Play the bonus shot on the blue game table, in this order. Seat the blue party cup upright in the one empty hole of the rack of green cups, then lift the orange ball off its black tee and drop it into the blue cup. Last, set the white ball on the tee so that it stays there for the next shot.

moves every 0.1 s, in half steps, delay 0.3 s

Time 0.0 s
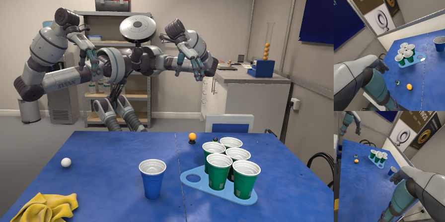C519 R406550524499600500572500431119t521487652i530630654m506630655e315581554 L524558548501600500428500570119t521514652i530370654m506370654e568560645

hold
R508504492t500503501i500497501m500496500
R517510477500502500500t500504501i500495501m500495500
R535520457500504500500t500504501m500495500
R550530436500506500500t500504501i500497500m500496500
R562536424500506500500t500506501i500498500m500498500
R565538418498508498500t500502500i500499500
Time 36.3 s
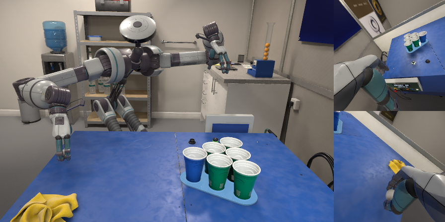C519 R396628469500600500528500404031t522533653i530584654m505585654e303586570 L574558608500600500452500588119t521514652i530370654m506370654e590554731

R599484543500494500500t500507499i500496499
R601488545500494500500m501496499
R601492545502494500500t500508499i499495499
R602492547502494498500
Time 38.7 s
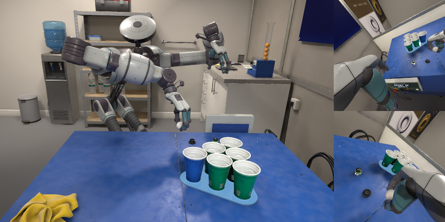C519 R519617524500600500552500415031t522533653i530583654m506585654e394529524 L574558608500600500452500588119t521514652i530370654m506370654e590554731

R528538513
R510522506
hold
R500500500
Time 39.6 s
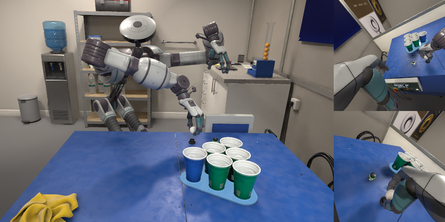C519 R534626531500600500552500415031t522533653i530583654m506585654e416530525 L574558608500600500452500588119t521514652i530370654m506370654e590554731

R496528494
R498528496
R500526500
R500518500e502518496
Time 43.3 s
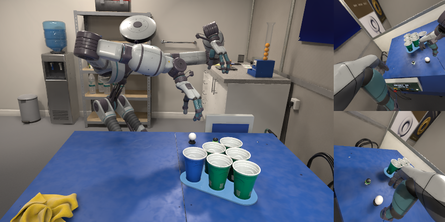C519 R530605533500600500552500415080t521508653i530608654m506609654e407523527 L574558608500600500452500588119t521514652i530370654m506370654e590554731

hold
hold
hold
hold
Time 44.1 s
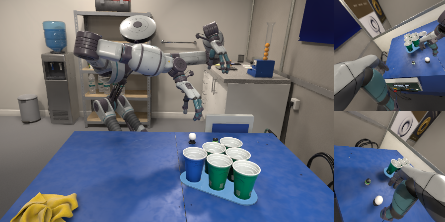C519 R530605533500600500552500415080t521508653i530608654m506609654e407523527 L574558608500600500452500588119t521514652i530370654m506370654e590554731

done
